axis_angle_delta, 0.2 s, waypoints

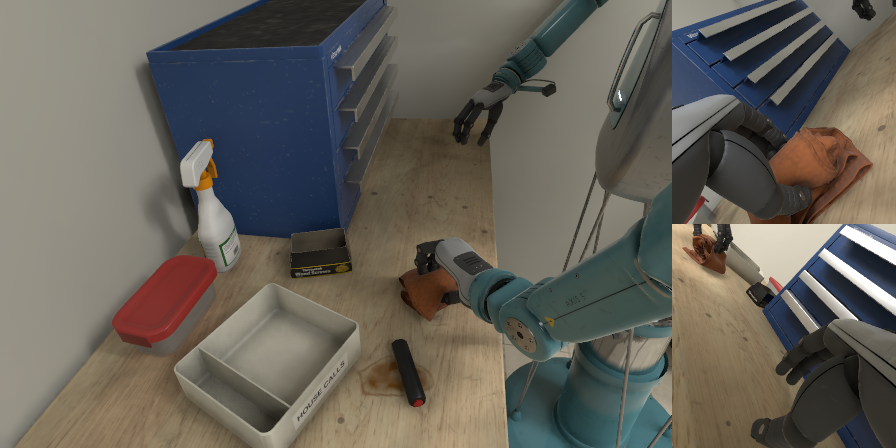R 405 -94 62, 15 36 -92, 36 85 39, 51, tips 15 14 124, 21 79 125, 4 79 125. L 286 365 43, 49 -24 -84, -71 44 -54, 33, tips 15 -23 124, 21 -70 126, 4 -70 126. Base. Camera 95 837 512, 51 -64 -57, -82 -57 -9

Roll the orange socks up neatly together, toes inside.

right position: 0.0 0.0 0.0; thumb: 0.0 -0.1 0.0; index: 0.0 0.0 0.1; middle: 0.0 0.0 0.0
left position: -0.1 0.1 0.1; rotation: 0.45 0.89 0.00 1.7; gripper: 3.4; thumb: 0.0 0.2 0.0; index: 0.0 -0.2 0.0; middle: 0.0 -0.2 0.0
base: 0.0 0.0 0.0
